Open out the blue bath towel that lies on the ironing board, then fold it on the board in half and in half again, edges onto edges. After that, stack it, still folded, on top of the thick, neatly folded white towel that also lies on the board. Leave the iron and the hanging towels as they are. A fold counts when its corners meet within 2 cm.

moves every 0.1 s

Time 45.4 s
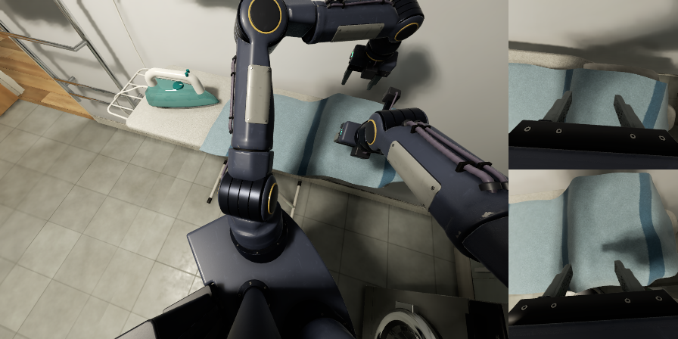C564 R568620328515587547595500469070e552533231 L585620384507597524595500470070e505559354

hold
hold
L499500499
R500502499500500500460 L499501499500500499460
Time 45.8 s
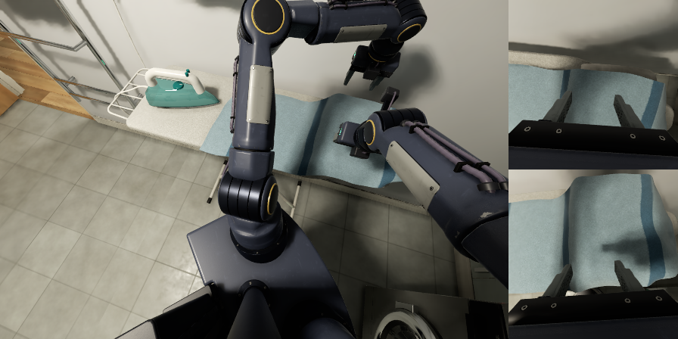C564 R568620328515587548595500469070e552533231 L586620384508597524595500470070e505559354

R500509498500500500460 L499509498500500500460
R499518497500500500460 L499518498501500500460
R499528497500500500460 L500528498
R499533497500500500469 L499533498500500500466e501512508
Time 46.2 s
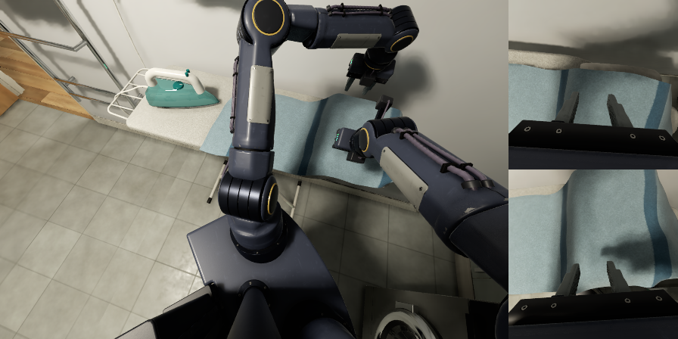C564 R568627328515587547595500469037e551534234 L586627384508597525595500470040e505560355

R499531497 L499531498e501513509
R499525497 L499525497
R499519496 L499519497
R499513497 L499513498
